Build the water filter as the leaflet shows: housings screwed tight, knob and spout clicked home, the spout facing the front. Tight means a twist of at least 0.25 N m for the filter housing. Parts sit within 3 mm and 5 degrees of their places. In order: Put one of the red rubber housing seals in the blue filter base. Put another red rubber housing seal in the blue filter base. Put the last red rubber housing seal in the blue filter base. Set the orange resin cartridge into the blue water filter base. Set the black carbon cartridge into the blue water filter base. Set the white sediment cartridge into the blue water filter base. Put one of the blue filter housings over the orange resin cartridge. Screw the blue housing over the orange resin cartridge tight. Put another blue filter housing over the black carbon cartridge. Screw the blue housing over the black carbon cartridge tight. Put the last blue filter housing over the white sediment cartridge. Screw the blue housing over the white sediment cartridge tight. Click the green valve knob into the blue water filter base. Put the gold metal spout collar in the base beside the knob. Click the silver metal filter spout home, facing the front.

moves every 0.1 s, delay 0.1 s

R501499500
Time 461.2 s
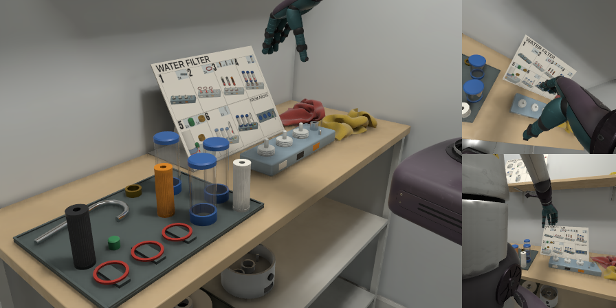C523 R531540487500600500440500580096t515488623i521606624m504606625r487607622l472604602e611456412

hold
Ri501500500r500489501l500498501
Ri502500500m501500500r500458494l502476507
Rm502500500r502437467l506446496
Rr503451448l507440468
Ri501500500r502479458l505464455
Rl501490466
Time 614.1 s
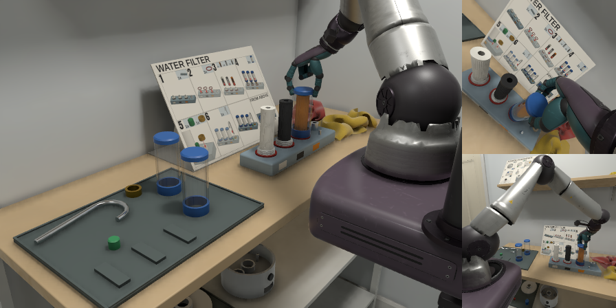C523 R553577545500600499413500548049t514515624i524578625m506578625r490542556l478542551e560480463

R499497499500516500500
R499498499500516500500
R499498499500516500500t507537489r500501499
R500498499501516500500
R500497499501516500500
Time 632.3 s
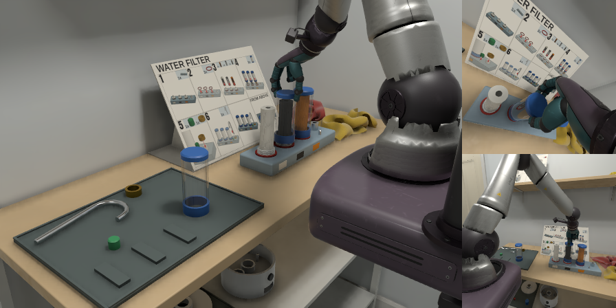C523 R539575529501600499444501583049t514514624i524579625m506578625r490541558l479540553e551467441

R499500499502552500500
R499500499502549500500r500501499l500501499
R498498500502537499500
R498498500502523499500
hold
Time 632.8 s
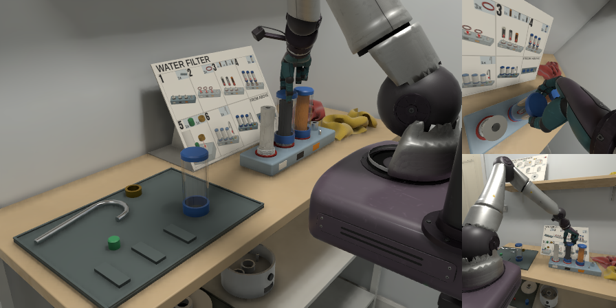C523 R539575529500600499508501600049t514515624i524579625m506578625r490542556l478542551e524475429

hold
hold
hold
R499499500500499500500t506532492i498484497m500484495r500501500
R499499500500496500500t502514498i499493499m500493498
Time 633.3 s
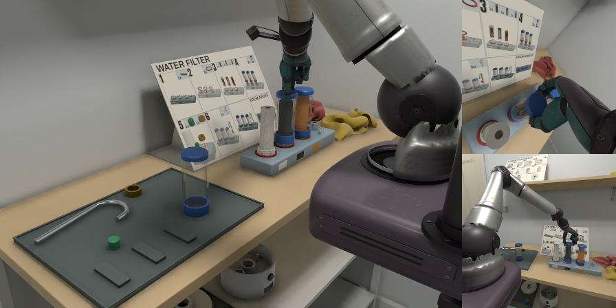C523 R539575529500600500518500598049t513514624i524579625m506578625r490542556l478542551e518479427

R499500500500484500500t500499500i500501500m500501500r500499500
R499500500500471500500t500497500i500503500m500503500r500499500
R499500500500460500500t500496500i500504500m500504500e585461525
R500498500501455500500t501490500i500510500m500510500r500499503l501498502
R500496500502452500500t501493500i500506500r500499504l501497503
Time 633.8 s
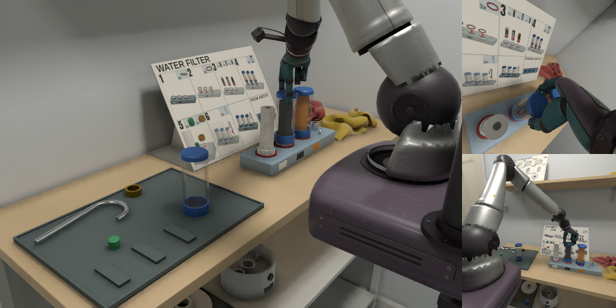C523 R539576528500600499495501600056t514511624i524582625m506582625r490542556l478542551e533471432

R500495500502448500500t501497500i500502500m500504500r500498504l500498505e557493526
R500496501501442501500r500499506e541503530
R500497501501437501500l501500503
R501498500500434501500m500499500l501500502
R501499500500433501500r500500502
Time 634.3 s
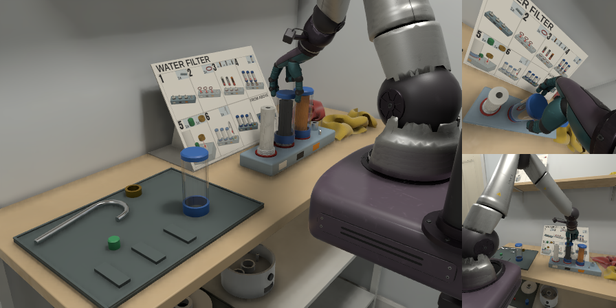C523 R539575529501600500432501573068t515505624i524588626m506589626r490540564l478539557e554467443

R502500499499433501500l500500502
R502500498499432501500
R503500498499432500500e505535545
R503500498499441500500
R503501498498461500500
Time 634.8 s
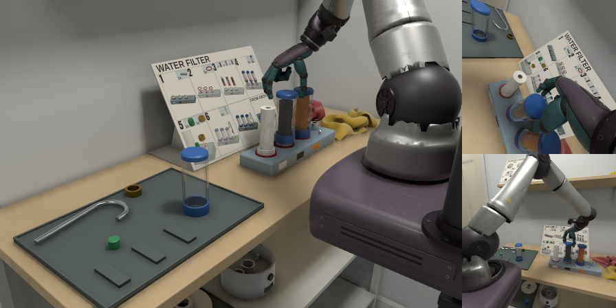C523 R538574529500600502400500493068t515505624i524588626m506588626r490540566l479539559e560477459

R502501498498479500500
hold
hold
hold
hold
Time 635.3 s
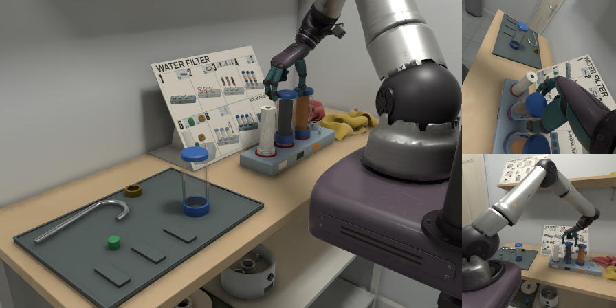C523 R539575529500600500409500459068t515505624i524588626m506588626r490540566l479539559e560483466

R500499498500501500500t500505500i500496500m500495500
R500499498500502500500
Rt500505500i500496500m500495500
R500499499500502500500t500505500i500496500m500495500
R500500499500502500500i500496500m500495500
